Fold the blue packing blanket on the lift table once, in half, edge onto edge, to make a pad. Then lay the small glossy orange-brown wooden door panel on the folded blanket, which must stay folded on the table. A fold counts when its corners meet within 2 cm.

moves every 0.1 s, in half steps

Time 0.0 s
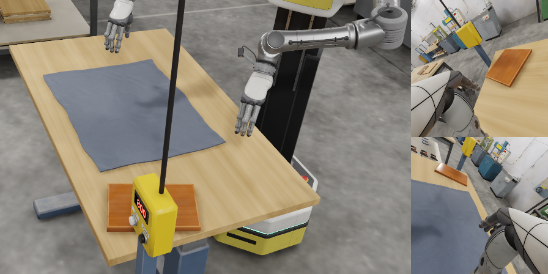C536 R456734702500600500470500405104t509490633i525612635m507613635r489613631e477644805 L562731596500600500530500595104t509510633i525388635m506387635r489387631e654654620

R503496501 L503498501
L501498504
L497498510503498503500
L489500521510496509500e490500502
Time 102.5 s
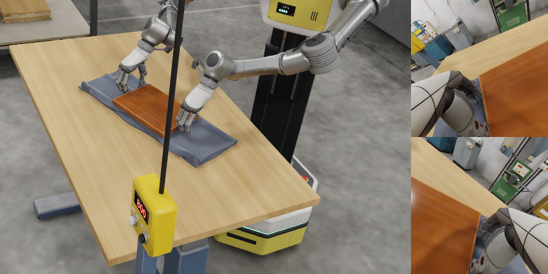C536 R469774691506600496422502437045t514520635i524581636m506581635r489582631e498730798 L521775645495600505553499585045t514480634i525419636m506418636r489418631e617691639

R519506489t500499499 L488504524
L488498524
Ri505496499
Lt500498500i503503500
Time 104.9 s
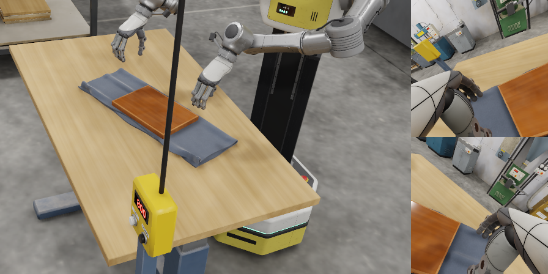C536 R465745701506600494423501436064t512511634i525591635m506591635r489592631e490710809 L531746643493600506554498584065t512490634i525409636m507409636r488408631e629669628

hold
hold
hold
hold
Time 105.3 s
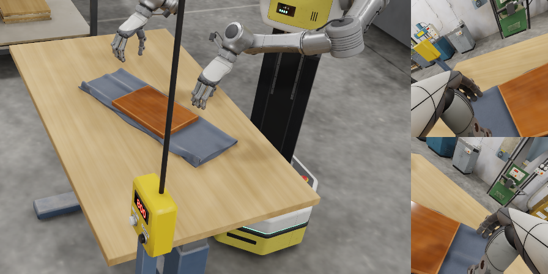C536 R465746701506600494423501436064t512511634i525591635m506591635r489592631e490710809 L531746643493600506554498584065t512490634i525409636m507409636r488408631e629669628

done
